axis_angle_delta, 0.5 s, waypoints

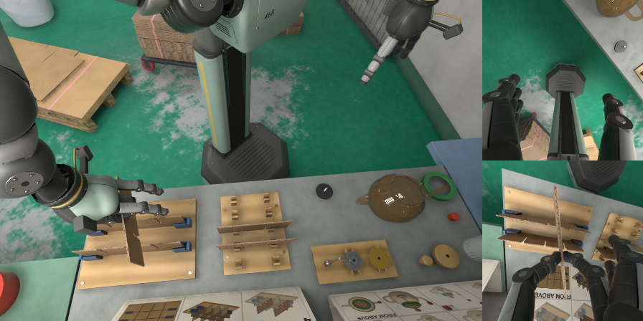R 253 -604 203, 4 9 -100, 39 92 10, 0, tips 0 -9 144, 23 77 145, 0 5 147, -23 77 145. L 405 67 270, 0 0 -100, 0 -100 0, 126, tips 0 76 145, 23 -74 147, 0 -74 147, -23 -74 147. Base. Camera 520 -529 673, -35 34 -87, 70 71 -1

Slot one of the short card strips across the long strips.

right position: -1.3 -2.9 -1.3; rotation: -0.01 -0.01 -1.00 13.6; gripper: 0.0; thumb: 0.0 1.4 -0.7; index: 0.0 0.0 0.0; middle: 0.0 -2.4 -1.4; ring: 0.0 0.1 0.0
left position: 0.0 -0.1 0.0
base: 0.0 -0.1 0.0
